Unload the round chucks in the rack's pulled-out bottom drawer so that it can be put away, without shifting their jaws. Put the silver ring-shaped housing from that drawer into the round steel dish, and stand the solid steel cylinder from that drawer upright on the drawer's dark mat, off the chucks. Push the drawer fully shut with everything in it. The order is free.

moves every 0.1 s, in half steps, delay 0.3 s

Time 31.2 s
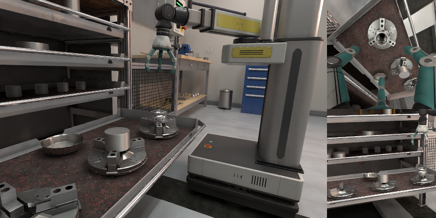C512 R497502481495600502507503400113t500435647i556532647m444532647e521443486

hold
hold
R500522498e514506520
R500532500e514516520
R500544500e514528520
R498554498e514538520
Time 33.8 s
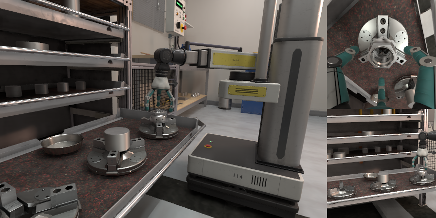C512 R497549482495600503508503400113t500435647i556532647m444532647e521488488

hold
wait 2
Rt500507500i497498500m503498500
Rt500510500i494496500m506496500
Rt500512500i491495500m509495500
Rt500508500i490495500m510495500
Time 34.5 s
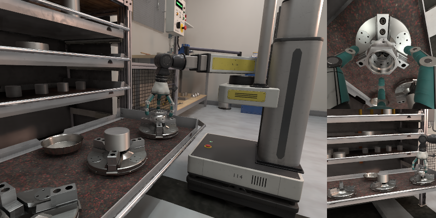C512 R497554482495600503508503400113t500435647i556532647m444532647e521494488

Ri490494500m510494500
Rt500503500i490494500m510494500
Rt500504500i490494500m510494500
Rt500506500i490494500m510494500
Rt500508500i496498500m504498500
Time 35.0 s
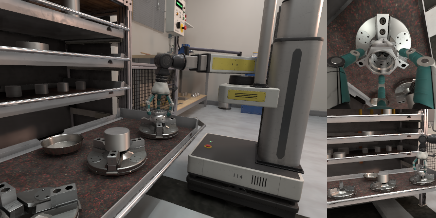C512 R497554482495600503508503400087t500448647i544526647m456526647e521494488

Rt500510500i501500500m500501500
Rt500502500i495497499m505497499
Rt500514497i477487493m523487493
Rt500527491i461478482m538478482
Rt500535486i455475474m544475474
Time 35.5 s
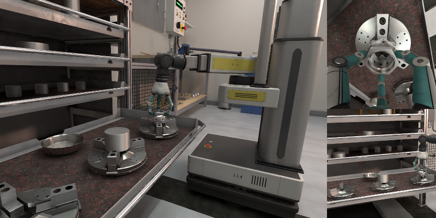C512 R497554482495600503507503400070t500457647i538522647m464521647e521494488

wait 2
R498514498
Rt500533487
R500504498e511490514
R500490498e513476514
R500482500e511468514
R500480500e513474514
Re511486516
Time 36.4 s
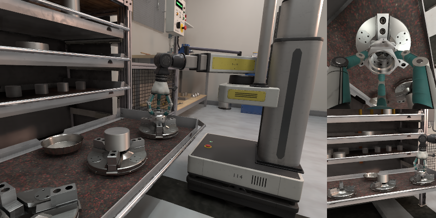C512 R497552482495600503508503400065t500459646i535521646m466520646e521494488

hold
hold
hold
R497514496
R486514488
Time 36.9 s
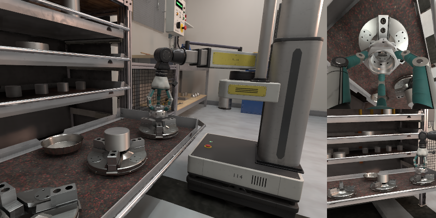C512 R497547482495600503508503400065t500459646i535521646m466520646e521488488

R470514479
R448514466
R432514457500498500500
R418514447
R411514444
R407516443
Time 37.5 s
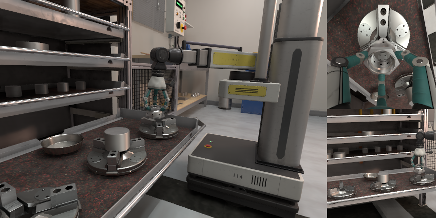C512 R491547478495600503508503400065t500459646i536521646m466520646e515488484

R409516443
R409518443
R409518443
R407518443
R409516441
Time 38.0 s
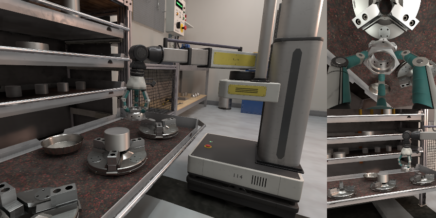C512 R468547464495600503508503400065t500459646i535521646m466520646e492488470

R409518443
R409518443
R409520443
R409520441
R409520443
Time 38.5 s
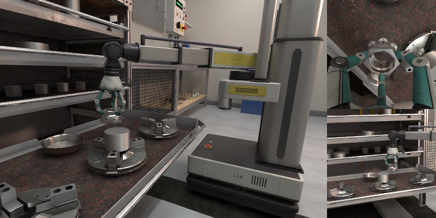C512 R443547449495600503508503400065t500459646i535521646m466520646e468488456

R409520443
R415520446
R424522450
R441522464
R459522475
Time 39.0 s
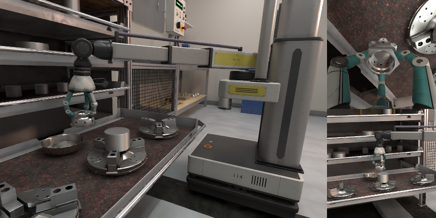C512 R419546434495600503508503400065t500459646i535521646m466520646e443488441

R480522487
hold
hold
Ri455476474m543476474
R500524498e511508518
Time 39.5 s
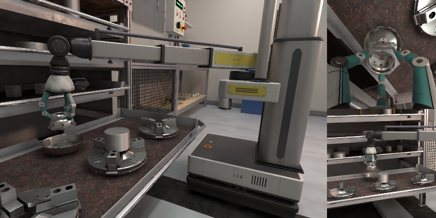C512 R405546426495600503508503400065t500459646i535521646m466520646e430488433

R500532498e511516516
R500548498e511528518
R500564500e511538518
R500576500e509546519
R502578500e509546519
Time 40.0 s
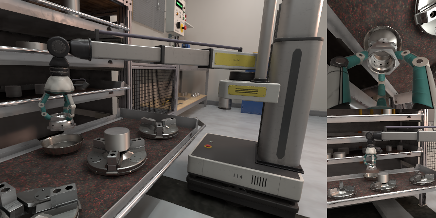C512 R405547426495600503508503400065t500459646i535521646m466520646e430488433

R502574498e509546517
R500576498e509546517
R500576498e509546517
R500568500e511546516
R500552500e511536516
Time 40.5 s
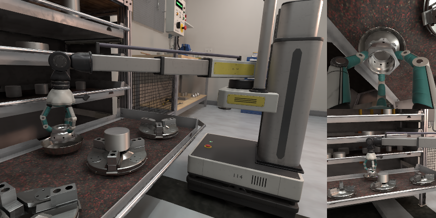C512 R405560426495600503508503400065t500459646i535521646m466520646e430500433

Re509516517
hold
hold
hold
R502528498t500527491i462480482m537480481
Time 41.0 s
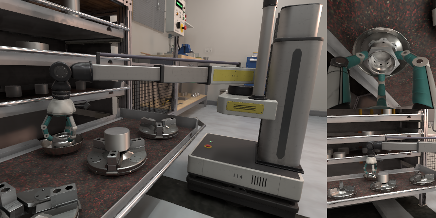C512 R405567426495600502508503400065t500459646i535521646m466520646e430509433

Rt500511498i484492496m516492496
Rt500499500i500500501m500500501
R500526498500500500500i501500500
Rm500501500
Rt500500499i500500499
Rt500498500i501501500m499501499
Rt500494500i505503500m494503499
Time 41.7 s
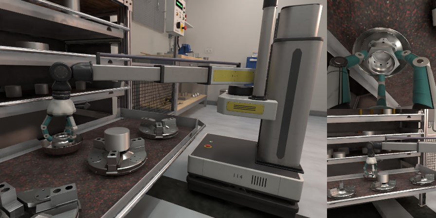C512 R405568426495600502508503400070t500456646i537522647m464521647e430509433

Rt500490500i509505500m489506499
Rt500490501i509505500m489506500
Rt500494500m493504500
Rt500498500i503501500m497501500
hold
hold
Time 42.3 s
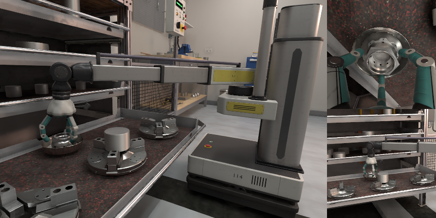C512 R405568426495600502508503400092t500446646i546527647m454527646e430509433

R500522500
R500510500e509486517
R500494500e509470517
R500478498e509458515
R500466498e511454514
R500464498e511454516
R498466500e509454517
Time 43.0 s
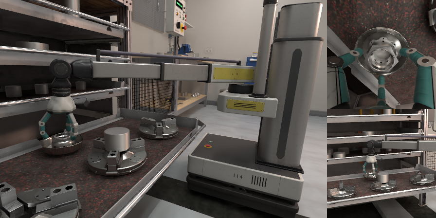C512 R405564426494600502508503400094t500445646i547527647m452527646e430506433

R498466500e509454517
R500468500e509454517
R500476498e509454517
R500490498e507466517
hold
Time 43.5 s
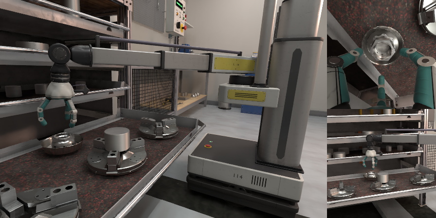C512 R405551426494600503508503400094t500445646i547527647m452527646e430494433

hold
hold
hold
hold
R519524493t500498500i503502500m498501500
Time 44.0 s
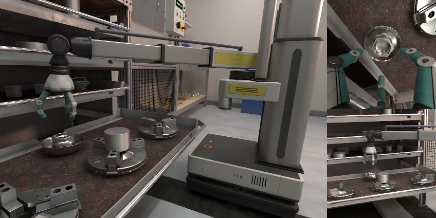C512 R405545426495600502508503400094t500445646i547527647m452527646e430487433

R540524485t500494500i506503500m495503500
R565524475500500498500t500491500i508505500m492505500
R580526470
R590524466497500496500
R592524466
R592524466499500496500
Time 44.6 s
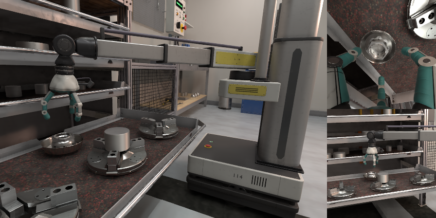C512 R413545423495600502508503400105t500439646i552530647m448530647e437487431

R592526466
R590526466499500496500
R592524466
R592524466497500496500
R588524469
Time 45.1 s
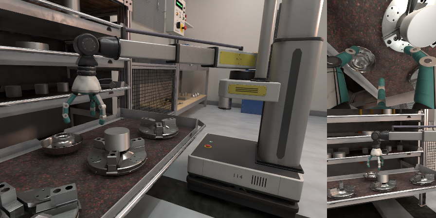C512 R437546414497600501508502400113t500436646i555532647m444532646e458487425

R571524474
R551524479500500498500
R527524489
hold
hold
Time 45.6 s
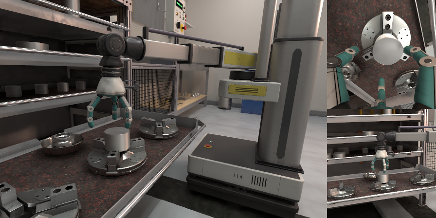C512 R459546406499600500508500400113t500436646i556532647m444532646e479487419

hold
R500528498
R500538498e507514517
R500556498e507530517
R500570498e507542517
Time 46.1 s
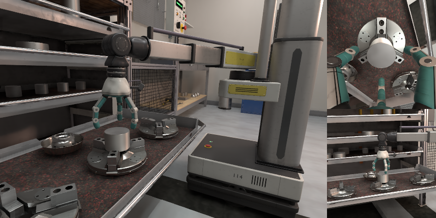C512 R463546405499600500508500400113t500436646i556532647m444532646e481487418

R500582498e507548517
R500584500e507546517
R500582500e507546517
R500582498e507546515
R500580498e507546515
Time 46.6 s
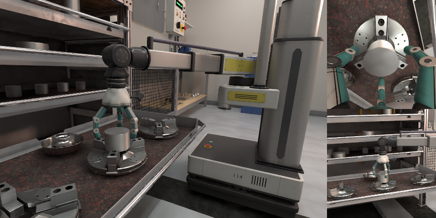C512 R463555405500600500508500400113t500436646i556532647m444532646e481495418

R500572498e507546515
R500556500e507532515
hold
hold
R498522498
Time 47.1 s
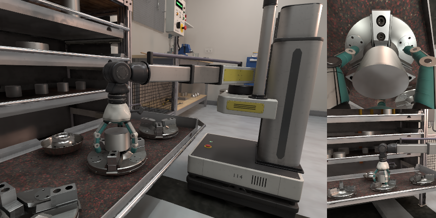C512 R463568405500600500508500400113t500436646i556532647m444532646e481508418

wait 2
Rt500507500i497498500m503498500
Rt500510500i494496500m506496500
Rt500513500i492495500m509495500
Ri491494500m510494500
Ri490494500m510494500
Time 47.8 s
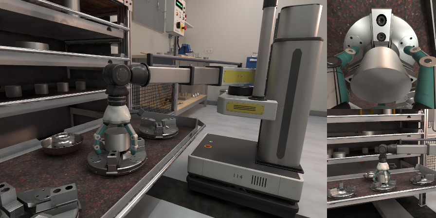C512 R463568405500600500508500400111t500437646i555532647m445532646e481509418

Rt500502500i490494500m510494500
Rt500504500i490494500m510494500
Rt500506500i496498500m501500500
Rt500500501i499500500m501500500
Rt500513498i482490496m518490496
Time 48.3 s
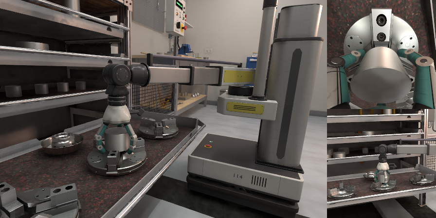C512 R463568405500600500508500400082t500450646i542524647m458524646e481509418

Rt500527494i466480487m536480487
Rt500537487i455474476m546474476
Rm544475477
Ri457475477
Rt500535488
hold
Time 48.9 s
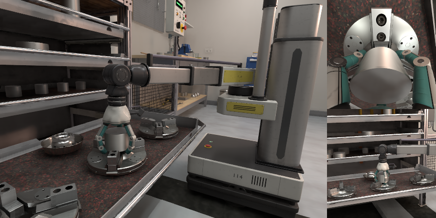C512 R463568405500600500508500400073t500454646i537522646m462522646e481510418

hold
R500516500
R500502500e507482515
R502486500e507466515
R502478500e507458515
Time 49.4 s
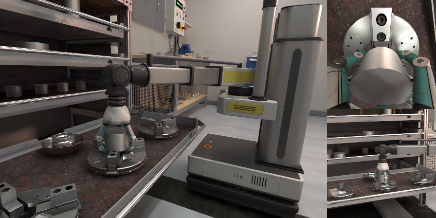C512 R463568405500600500508500400071t500455646i537521646m463522646e481510418

R502468500e507464515
R500484502t500532490i473485487m534474482
Rt500529491i477487490m532475484e507498515
Rt500528493i479488492m530476486e507514515
Rt500527493i479489492m529477487e509518515
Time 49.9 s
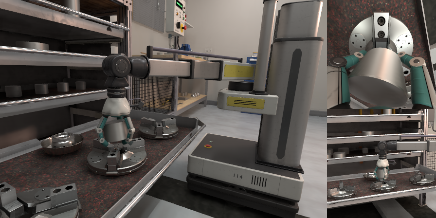C512 R463560405500600500508500400061t500455646i525514642m468525646e481502418

Rt500526493m528477487e508516513
Re508516513
Re508516513
Re509516515
R500520512e508516525
R499520527e507516539
R497520551i480489492m528478488e506514560
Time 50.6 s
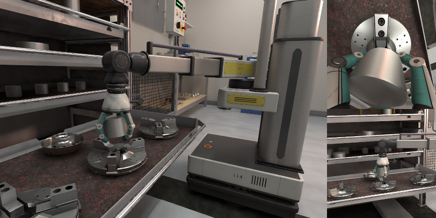C512 R463558405500600500508500400062t500455646i526515643m467525646e481499419

R495518568
R493518588e506514594
R493518599e506514605
R492520607t500525494m527478488e507516610
R492518607502500502500e507514608
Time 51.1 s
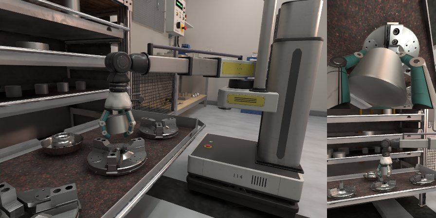C512 R462558416500600500508500400062t500455646i527515643m467525646e481499427

R492518597e507514600
R494516584
R497516563t500526493m528478487e506514570
R498516547e507514554
R498516523e506514534
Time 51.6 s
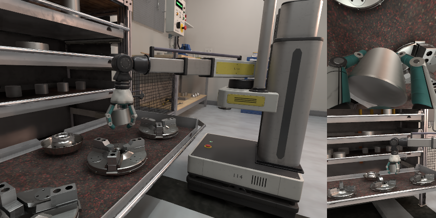C512 R460559443500600500508500400062t500455646i526515643m467525646e481500451

R499516508e505514519
hold
Re508514511
Re506514513
Re506514513
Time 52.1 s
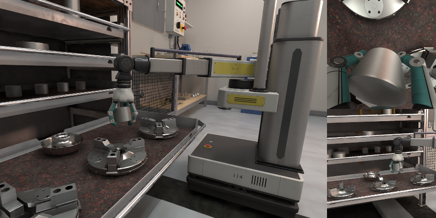C512 R459559451500600500508500400062t500455646i526515643m467525646e481499461

Re506514513
R500522500e508518513
R500538500e507524515
R500550500e507536515
R502556500e508540513
R502554500e508540513
R502554498e508540513
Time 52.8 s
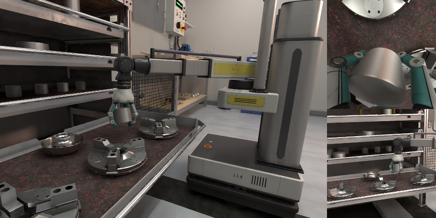C512 R459561451500600500508500400062t500455646i526515643m467525646e481501460

R500554498e506540513
R500556500e506540513
R500556500e506542513
R502552500e506540513
R502542500e508538511
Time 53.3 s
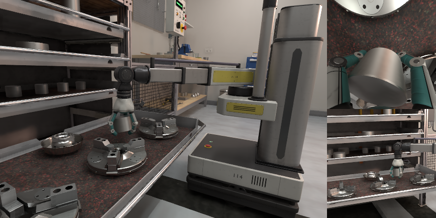C512 R459571451500600500508500400062t500455646i526515643m467525646e481511460

Re506526513
Re506516513
Re506512513
Re506514513
Re506514513
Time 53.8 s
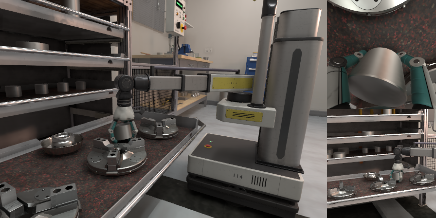C512 R459578451500600500508500400062t500455646i526515643m467525646e481519461

Re506514513
Re506514513
Rt500521495i485492495m523481491e506514513
Rt500515497i491495498m516485494e506514513
Rt500511499i496498500m511488497e506514513
Rt500508499i498499500m508489498e506514513
Rt500507499i499500500m507490498e506514513
Rt500507499i501499500m506490498e506514513
Rt500506499i501499500m505491498e506514511
Ri501499500e506514511
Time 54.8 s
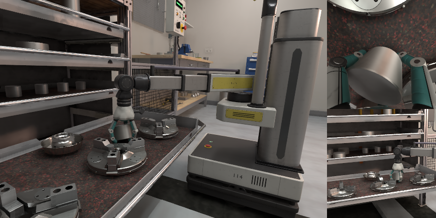C512 R459578451500600500508500400067t500452647i528518645m465526647e481519461

Rt500505499m507493498e506514511
R500504500500500500500i496498499m508495498
Re505500515
Rm508497498e503506516
Re503516516
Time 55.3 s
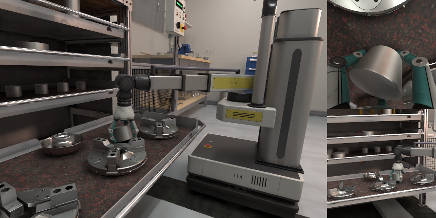C512 R459578451499600501508501400072t500453646i535520647m463524647e481519460

Re503516516
Re503514516
R498532498t500503500i496498499m505498499e503514516
Rt500501500i499500500m501499500
Rt500499500i499500500m499500500
